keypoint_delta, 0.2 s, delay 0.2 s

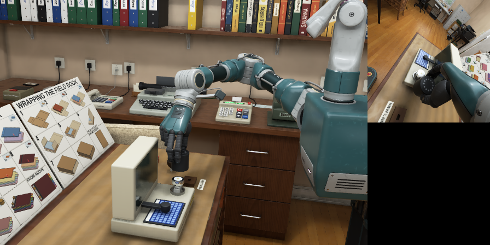R 2 434 1016, -1 100 0, -36 0 -93, 44, tips 15 17 124, 24 77 126, 6 75 125, -10 41 58, -21 41 52. Camera 579, 1 31 95, 100 -3 0

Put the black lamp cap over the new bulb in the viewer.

R498493448487500487513499511t502517497i499492499m500492498r499502498l500501499
